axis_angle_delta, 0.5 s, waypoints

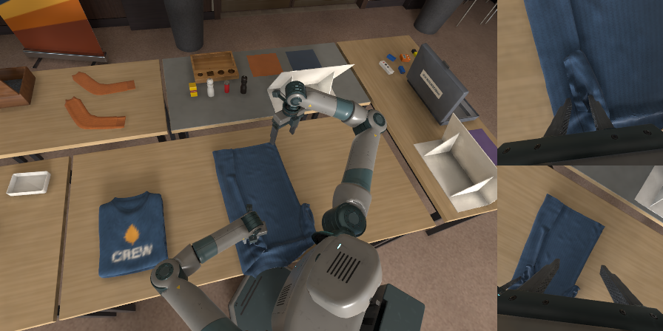R 424 -535 311, 0 0 -100, -42 -91 0, 100. L 328 -142 25, -4 -4 -100, -70 -71 6, 42. Base. Camera 246 175 1253, 21 -46 -86, -85 -52 7

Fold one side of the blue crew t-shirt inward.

right position: 0.0 0.0 0.0
left gripper: 2.6
base: 0.0 0.0 0.0
